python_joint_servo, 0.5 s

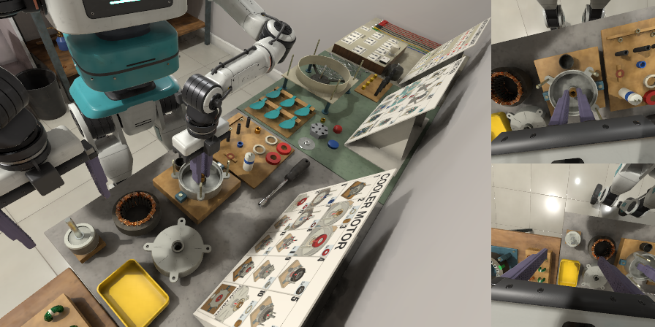R joints 101 58 -97 102 96 -90 33, 459 -300 170, 0 0 -100, -20 98 0, 128. L joints 75 10 -85 86 75 -92 83, 445 -7 60, 0 0 -100, -14 99 0, 19. Torso joints 376. Base. Camera 815 -254 654, -43 48 -76, 62 77 13
right.servo_j([1.759, 1.012, -1.701, 1.783, 1.673, -1.578, 0.567])
right.gripper.move(0.128)
left.servo_j([1.311, 0.183, -1.477, 1.507, 1.310, -1.599, 1.447])
left.gripper.move(0.019)
torso.move(0.376)
base.move(0.000, 0.000, 0.000)

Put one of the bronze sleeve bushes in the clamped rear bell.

left.servo_j([1.295, 0.181, -1.487, 1.500, 1.299, -1.584, 1.443])
left.gripper.move(0.011)
